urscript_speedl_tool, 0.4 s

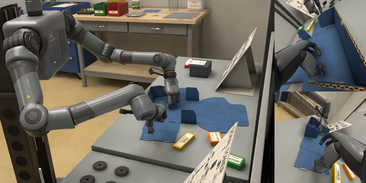R 44 623 1061, 10 95 28, 42 -30 86, 37, tips 17 10 114, 27 82 115, 6 44 75, -13 40 66. L 128 677 1328, 1 100 0, -15 0 99, 15, tips 16 -24 105, 26 -68 107, 6 -44 73, -13 -41 66. Base. Camera 1477, -2 41 91, 100 5 0

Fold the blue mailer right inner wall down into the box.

speedl(in_tool([-0.042, -0.047, 0.030, -0.09, 0.07, -0.46]), a=5) # right
rq_move(157) # right
set_thumb([0.000, 0.000, 0.000]) # right
set_index([0.000, 0.000, 0.000]) # right
set_middle([0.000, 0.000, 0.000]) # right
set_ring([0.000, 0.000, 0.000]) # right
speedl(in_tool([0.000, 0.000, 0.000, 0.00, 0.00, 0.00]), a=5) # left
rq_move(208) # left
set_thumb([0.000, 0.000, 0.000]) # left
set_index([0.000, 0.000, 0.000]) # left
set_middle([0.000, 0.000, 0.000]) # left
set_ring([0.000, 0.000, 0.000]) # left
set_base([0.000, 0.000, 0.000])
